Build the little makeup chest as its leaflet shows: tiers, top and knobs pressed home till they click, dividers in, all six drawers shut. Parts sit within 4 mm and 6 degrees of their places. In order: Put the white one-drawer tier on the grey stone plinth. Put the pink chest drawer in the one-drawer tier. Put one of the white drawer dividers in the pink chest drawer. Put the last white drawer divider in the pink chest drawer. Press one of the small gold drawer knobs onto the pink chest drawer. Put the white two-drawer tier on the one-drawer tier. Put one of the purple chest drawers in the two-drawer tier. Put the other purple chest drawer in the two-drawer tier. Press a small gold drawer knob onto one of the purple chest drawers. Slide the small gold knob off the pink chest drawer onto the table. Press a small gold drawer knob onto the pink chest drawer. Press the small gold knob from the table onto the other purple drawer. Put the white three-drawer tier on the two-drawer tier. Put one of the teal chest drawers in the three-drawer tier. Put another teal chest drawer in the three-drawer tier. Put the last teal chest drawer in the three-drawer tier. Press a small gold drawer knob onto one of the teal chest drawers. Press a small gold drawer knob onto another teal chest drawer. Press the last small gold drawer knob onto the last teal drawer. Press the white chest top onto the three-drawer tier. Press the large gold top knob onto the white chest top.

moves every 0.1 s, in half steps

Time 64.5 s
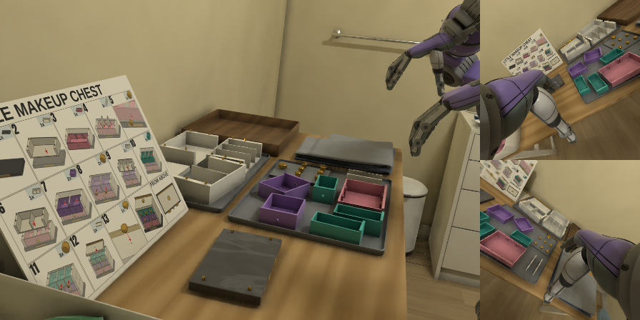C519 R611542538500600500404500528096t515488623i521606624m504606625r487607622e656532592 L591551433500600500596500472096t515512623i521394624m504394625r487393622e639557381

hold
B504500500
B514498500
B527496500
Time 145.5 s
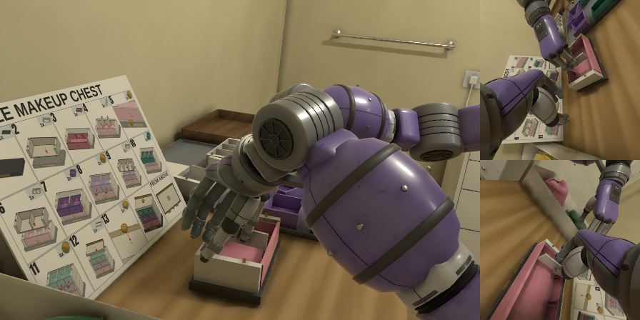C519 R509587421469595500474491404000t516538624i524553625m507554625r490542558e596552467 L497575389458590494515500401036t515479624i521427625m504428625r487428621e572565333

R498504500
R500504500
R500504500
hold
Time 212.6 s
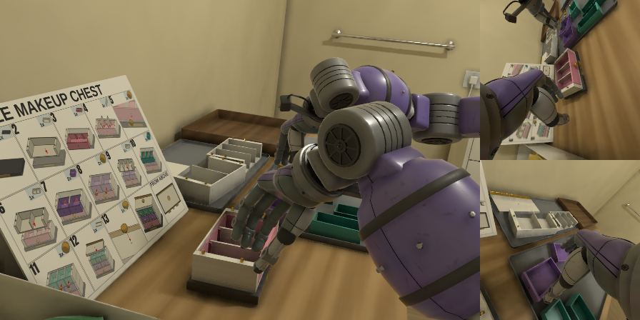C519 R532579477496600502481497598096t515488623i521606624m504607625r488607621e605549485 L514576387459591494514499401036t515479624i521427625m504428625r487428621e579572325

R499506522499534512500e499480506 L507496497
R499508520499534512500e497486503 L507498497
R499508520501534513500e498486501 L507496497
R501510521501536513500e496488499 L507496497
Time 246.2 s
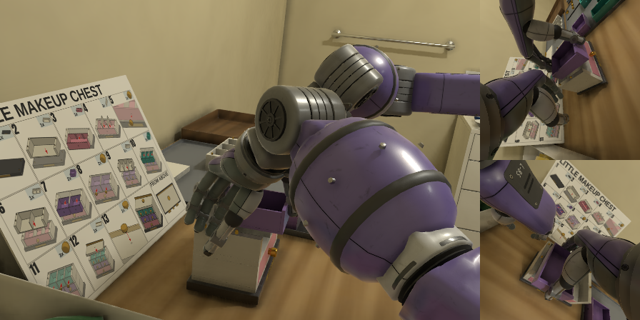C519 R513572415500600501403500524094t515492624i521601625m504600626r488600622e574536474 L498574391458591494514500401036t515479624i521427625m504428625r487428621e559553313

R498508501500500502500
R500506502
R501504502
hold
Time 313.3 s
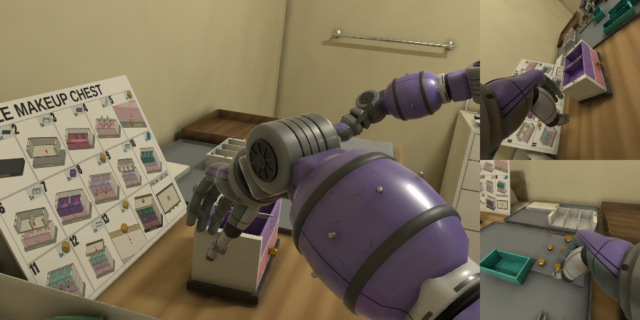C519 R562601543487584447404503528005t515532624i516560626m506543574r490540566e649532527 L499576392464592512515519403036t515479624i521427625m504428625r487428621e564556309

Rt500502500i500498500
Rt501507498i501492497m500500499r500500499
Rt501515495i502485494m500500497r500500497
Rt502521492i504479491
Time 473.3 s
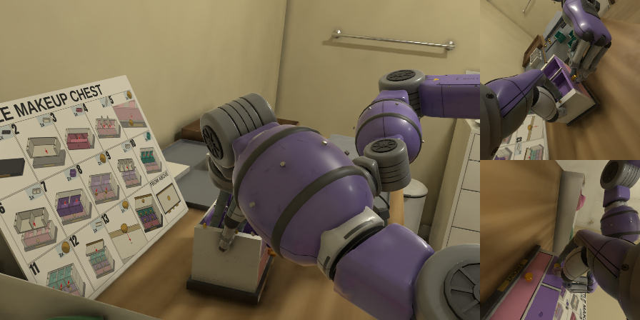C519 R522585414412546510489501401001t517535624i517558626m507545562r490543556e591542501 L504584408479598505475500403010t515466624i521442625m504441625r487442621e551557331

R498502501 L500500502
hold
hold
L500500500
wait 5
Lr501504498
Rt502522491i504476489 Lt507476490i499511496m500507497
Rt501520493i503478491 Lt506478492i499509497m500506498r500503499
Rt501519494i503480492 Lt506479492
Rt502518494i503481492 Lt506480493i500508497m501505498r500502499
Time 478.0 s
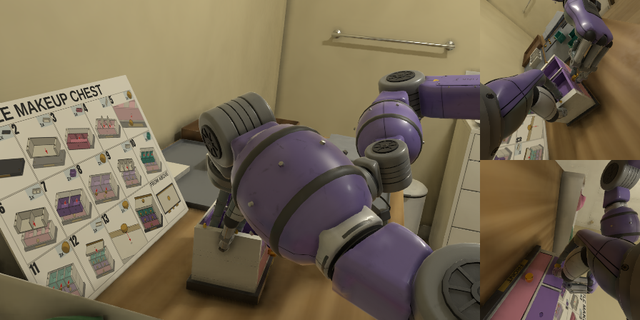C519 R523585414412546511488501401002t516534624i516558626m507545562r490543556e591542501 L504584408480598505475500403010t516466624i521441625m504441625r487441621e551557331

Lr500501500
R504500499
R506500499
Lr500502499
Lt503483495
hold
Rt503514495
Lt504483494r501501500
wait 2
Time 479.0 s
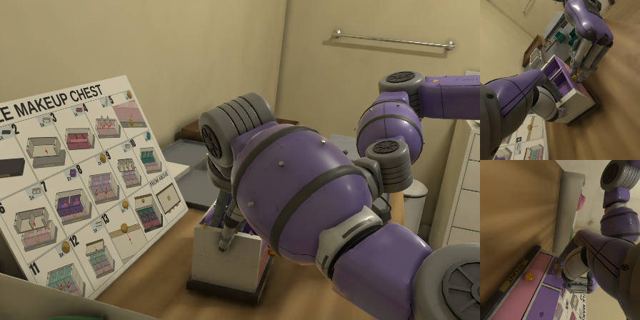C519 R523585414412545511488501401002t516535624i516559626m507545562r490543556e591542501 L504584408480598505475500403010t515466624i521441625m504441625r488441621e551557331

hold
hold
hold
hold
hold
hold
Lt503484494
hold
hold
hold
hold
hold
hold
hold
hold
hold
hold
hold
hold
hold
Lr500501500
hold
hold
Lr500502499
hold
hold
Lr500501500
hold
hold
hold
Lr500502499
hold
Lm500506498
Lm500506497r500501500
hold
hold
hold
Lt502483495m501506498r500502499
hold
Rt504514496i503482493
Lt503483494r500501500
hold
Lm500506497
Lr500502499
hold
hold
hold
hold
hold
hold
hold
hold
hold
hold
Lt502483494r500501500
hold
hold
Lr500502499
hold
hold
hold
Lr501501500
hold
hold
hold
Lr500502499
hold
hold
Lr500501500
hold
hold
Lr500502499
Li500507498
hold
Lr500501500
hold
hold
Lr500502499
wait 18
Lm501506498
hold
hold
hold
hold
Rt502515495i503483493
Lt503483494
hold
hold
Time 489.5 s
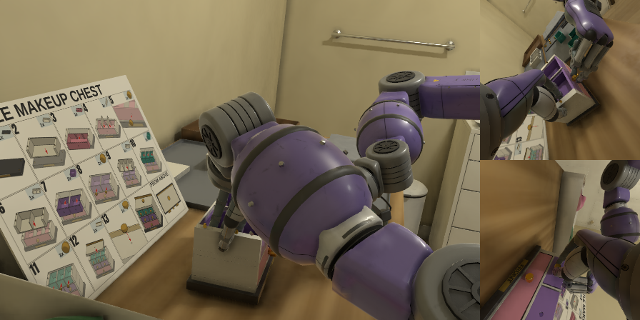C519 R523585414412545511488501401002t516535624i516559626m507545562r490543556e591542501 L504584408480598505475500403010t515466624i522441625m504441625r488440621e551557331

hold
Lr501501500
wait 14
Li499508497
hold
R502500499e498494500
R500502500
R500502502 Li499507498
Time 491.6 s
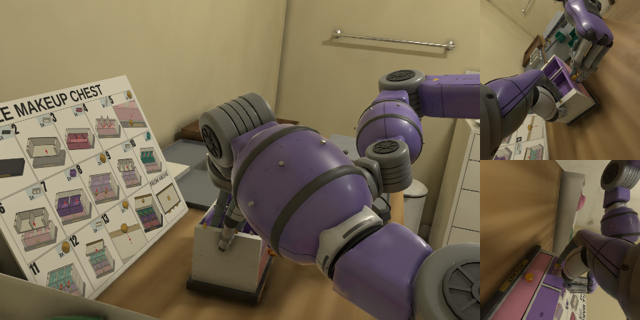C519 R523586414412546511489501401002t516535624i516558626m507545562r490543556e591542501 L504584408480598505475500403010t515466624i521441625m504441625r488440621e551557331

R498500501
R496500501
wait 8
Rt502511496i502488496 Lt502488496i500505498m500504498
Rt501503499i501497499 Lt501496499i500502499m500501499r500501500
Rt500499500i500501500 Lt500501500i500499500m500499500r500499500
Rt500499500i500501500 Lt500501500i500498500m500499500r500498500
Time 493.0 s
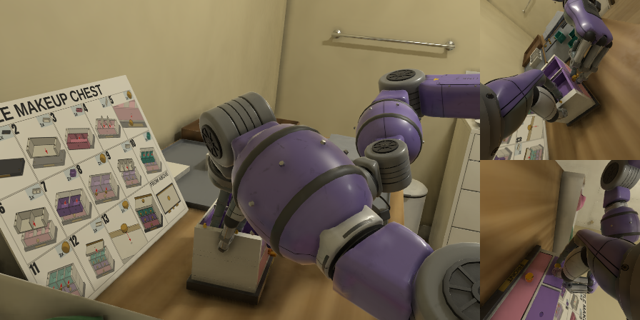C519 R523585414412546510489501401004t516534624i516560626m507545562r490543556e591541501 L504584408480598505475500403013t515468624i521440625m504440625r488440622e551557331

Rt500498500i500501500 Lt500501500i500498500m500498500r500497500
Rt500497500i500502499 Lt500502500i500497500m500497500r500497500
Rt500493500i499507499m500500502r500499502 Lt500506500i500494500m500493500r500494500
Rt499489501i499508500m500499505r500499505 Lt500511500i500489500m500489500r500490500
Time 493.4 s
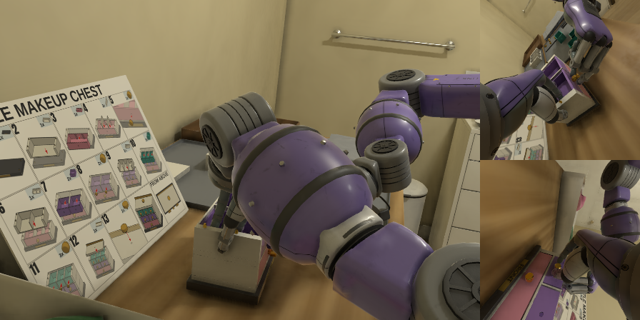C519 R522585414412546510489501401009t517531624i515565625m507545563r490542557e591542501 L504584408480598505475500403022t515472624i521435625m504435625r488435622e551557331

Rt498488501i499506500m500497506r500499505 Lt500508500
Rt498489501m500499504r500499505
Rt497491501m500500502r500499505
Rt497492500m500500502r500499505
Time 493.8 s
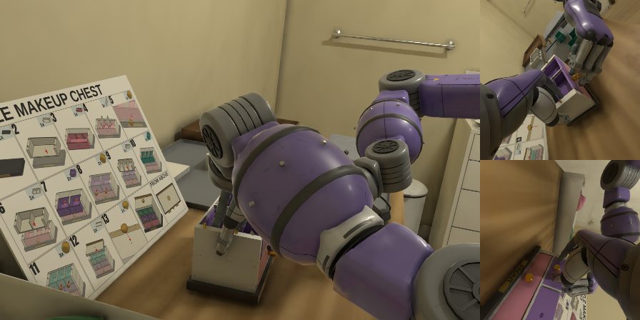C519 R523586414412546510489501401016t516525624i515569625m507543568r490541564e591542501 L504584408480598505475500403036t515479624i521428625m504428625r488428622e551557331

Rm500500502r500499503
Rt497493501m500500502
Ri500499500m500500502
Rt496495501m500500502
Rm500500502
Rt496496501m500500502
Rt496496501m499500502
hold
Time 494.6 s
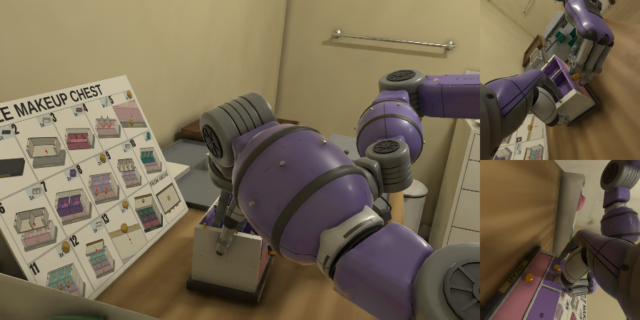C519 R523586414412546511488501401017t516523625i515568625m506543573r490540566e591542501 L504584408480598505475500403036t515479624i521428625m504428625r488428622e551557331

Rm500501501
Rt495496501m500501501
hold
Rt495496500 L498502501
Rt495496500
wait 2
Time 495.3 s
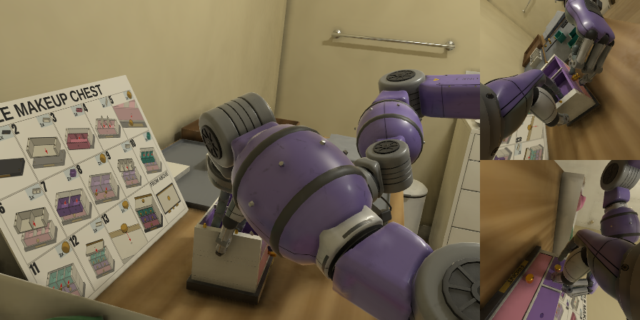C519 R523586414412546511488501401017t515524625i515568625m506544574r490540566e591542501 L504584408480598505475500403036t515479624i521428625m504428625r488428622e551557331

R495500503 L498494500
R500500502 L498486500
R504500501 L500480500
R509500498t496497500 L500476500
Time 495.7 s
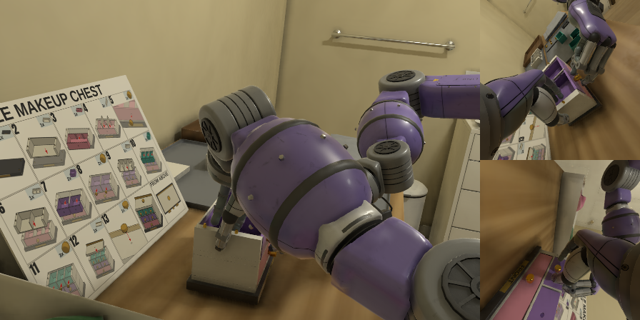C519 R523586414412546511488501401018t513523625i515568625m506544574r490540566e591542501 L504582408480598505475500403036t515479624i521428625m504428625r488428622e551556332

R511500496 L500474500
R513500497t502502499 L501474502
R513502499t504504499 L501476504
R512504501t504504500 L500480508
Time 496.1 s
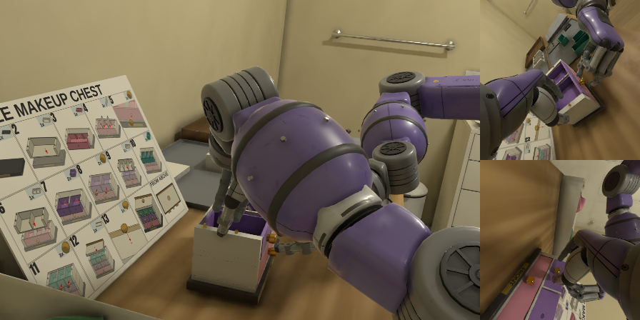C519 R526586414412546511488501401018t513523624i515568625m506544574r490540566e592543502 L504576409480598505475500403036t515479624i521428625m504428625r488428622e550553332

R511510507499500496500 L502484519
R509514512497500493500 L503488530501500502500
R508520518497500493500 L507494541e491494521
R507522524497500493500 L508498545501500502500
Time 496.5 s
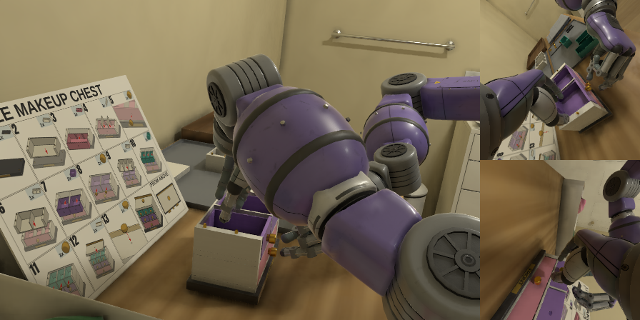C519 R528589416413549510488500401016t515525625i515568625m506544574r490540566e594544504 L505574415479598506475500403036t515479624i521428625m504428625r488428622e548552336

R506524526498500491500 L507498549501500504500
R505522524498500491500 L507498549
R503520521497500493500 L507502543501500502500
R502518519497500493500 L506508536501498502500
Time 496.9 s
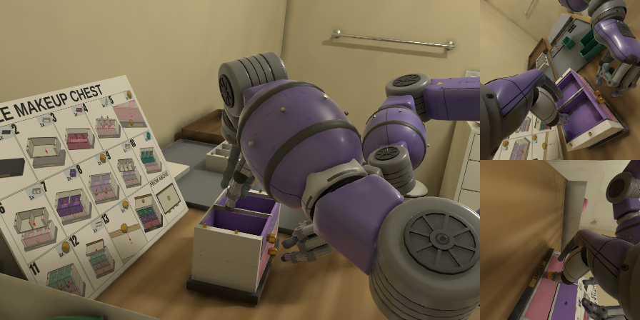C519 R529594421416554509488499401016t515525625i515568625m506544574r490540566e598544507 L506573425476597506475500403036t515479624i521428625m504428625r488428622e546552342

R499514514 L504512526
R494510509 L502516517500500502500
R492506506500500498500e496492499 L502520509
R491502504 L501522502
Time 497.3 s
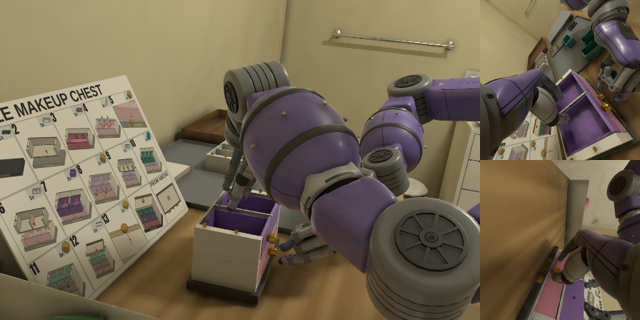C519 R529596423417556509489498401016t515525625i515568625m506544574r490540566e599544508 L507577429475597506476500403036t515479624i521428625m504428625r488428622e547554345

R489500504 L500522498
R489502504 L499522498
R491500502 L500522500
R491500502 L500522500
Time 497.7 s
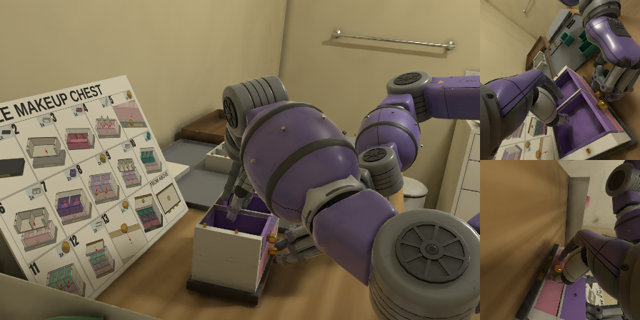C519 R526596424418556509488499401016t515525625i515568625m506544574r490540566e598543508 L507581429475597506476500403036t515479624i521428625m504428625r488428622e547556344

R494500501 L500516500
R494500501 L500512500
hold
hold
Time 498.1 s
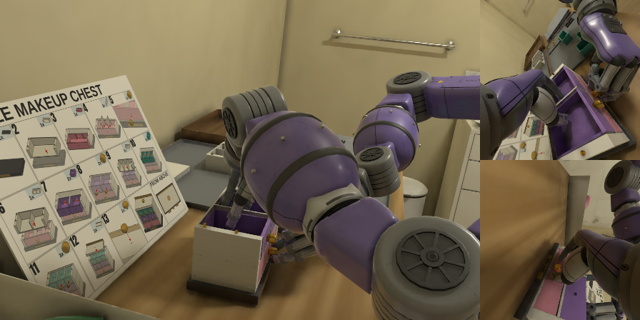C519 R525596424418556509489498401015t516526625i515568625m506544574r490540566e598543507 L507584429475597506476500403036t515479624i521428625m504428625r488428622e548558344

hold
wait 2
R498500501500502500500t499501500i500499500 Lt500494500i500504500m500505500r500505500
R496500501500506500500t500511498i501490498m500500499r500500499
R496500499500506500500t501524492i503477492m500500497r500500497 Li500504500m500505500r500505500
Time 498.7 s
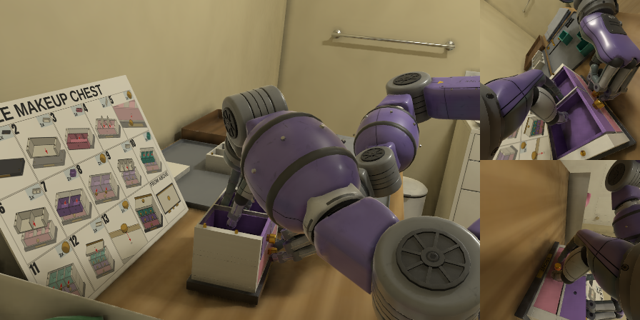C519 R525596425418556511486499401006t516532624i516563624m506544573r490540565e597544507 L507584429475597506476500403028t515474624i521431625m504432625r488432622e548558344

R497498497500506500500t503534485i506467485 Lt500499500m500501500
Rt499493502i499506502m500500502r500500502 Lt501491498i500505499m500503499
R500500500t499490503i499508503m500500502r500500503 Lt500498500i500502500m500502500
Rt499489503i499509503m500500502 Lt501493498i500503499m500502499
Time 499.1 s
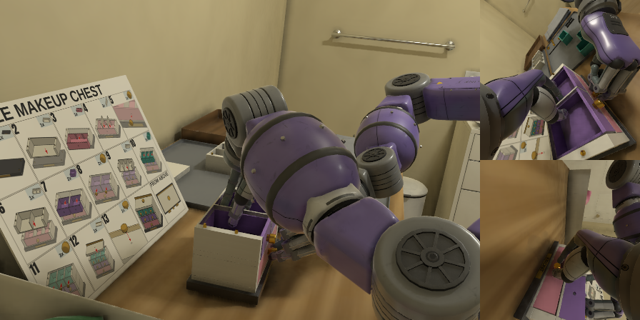C519 R525596424418556513484499401008t516531624i515565626m506543574r490540566e597544506 L507584429475597506476500403020t515469624i521435625m504435625r488434622e548558344

Rt498492501i499504501 Lt501485495i500509498m500505499
Rt498502501i500496500 Lt500500501i500503501m500503501r500503500
Rt499506500i501492500 Lt499507502m500503501r500505500
Ri501492500 L500500502t499509502i500494501m500503501
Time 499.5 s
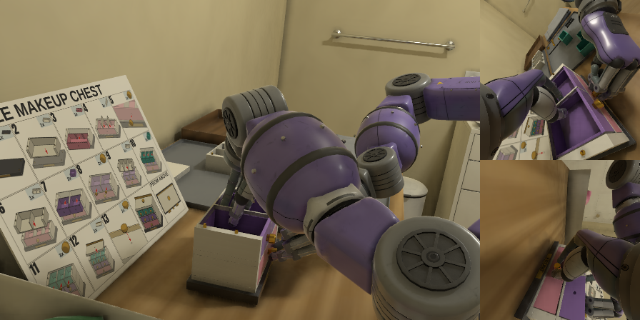C519 R525596424418556513483499401006t516532625i516562626m506544574r490540566e597544506 L507584429475597506476500403016t515469624i521438626m504438625r488437622e548558344

Rt499508499i501492499 Li500496500m500505500r500505500
Rt498507499i500497499 Lm500505500r500505500
Rt498502499i500495499 Lm500506500r500505500
Rt499511496i502486496m500500499r500500498 Lt500498500i500501500m500501499
